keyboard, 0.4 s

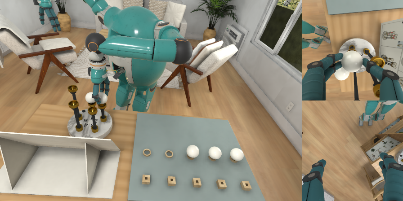R -525 321 1003, 0 100 0, 80 0 -61, 126, tips 0 -75 146, 12 74 147, -12 74 147. L -170 475 601, 0 100 -1, -15 -1 -99, 43, tips 0 30 145, 12 -30 146, -12 -30 147. Base. Camera 646, 6 62 78, 100 -10 0

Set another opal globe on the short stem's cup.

L> e45 x15
